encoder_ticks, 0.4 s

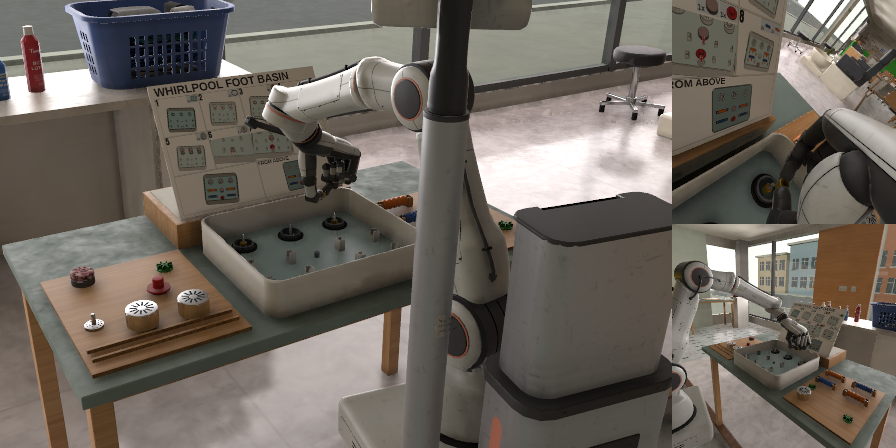R joints -15 17 96 -66 72 72, 680 22 89, 5 -7 -100, 55 -83 9, 0, tips 25 50 154, 26 80 156, 9 64 89, -14 61 79, -31 59 72. Torso joints 347. Base. Camera -795 582 754, 84 -34 -42, -36 -93 2
1876,2236,3137,1294,2868,2869,0,25,50,154,26,80,156,9,64,89,-14,61,79,-31,59,72,347,0,0,2048

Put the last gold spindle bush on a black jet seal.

1792,2265,3143,1286,2880,2926,0,25,55,152,27,76,154,9,63,90,-14,61,79,-30,59,72,347,0,0,2048
